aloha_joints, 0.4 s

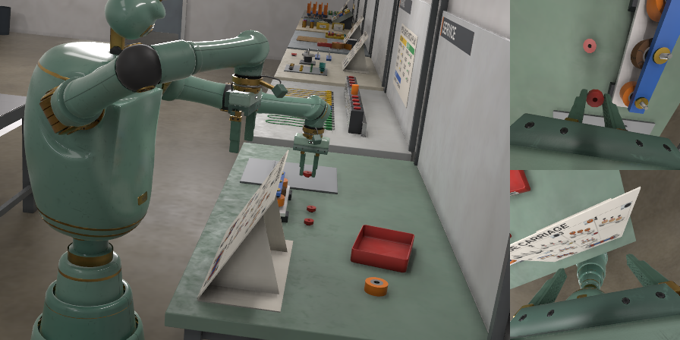R joints 129 33 -102 98 -100 113 -155, 452 -146 350, 0 0 -100, 0 -100 0, 110. L joints 65 60 -54 69 111 -113 138, 509 501 103, -1 -1 -100, -99 -10 1, 29. Torso joints 349. Base. Camera 856 -1664 769, -22 93 -30, 96 26 9
[1.131, 1.039, -0.941, 1.211, 1.930, -1.976, 2.401, 0.26, 2.251, 0.582, -1.784, 1.715, -1.741, 1.978, -2.699, 1.00, 0.349, 0.000, 0.000, 0.000]

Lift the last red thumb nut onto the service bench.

[1.061, 0.866, -0.903, 0.929, 1.715, -1.778, 1.759, 0.17, 2.250, 0.582, -1.784, 1.714, -1.741, 1.978, -2.700, 1.00, 0.349, 0.000, 0.000, 0.000]
